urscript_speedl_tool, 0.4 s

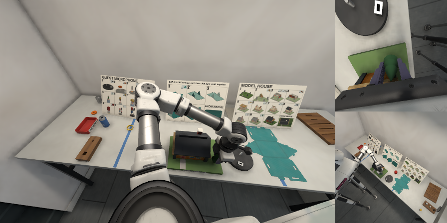R 257 577 245, -1 100 0, -10 0 -99, 35. Base. Camera 652, 0 70 71, 100 0 0

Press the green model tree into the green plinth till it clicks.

speedl(in_tool([0.000, 0.000, 0.024, 0.00, 0.00, 0.00]), a=5)
rq_move(255)
set_base([0.000, 0.000, 0.000])
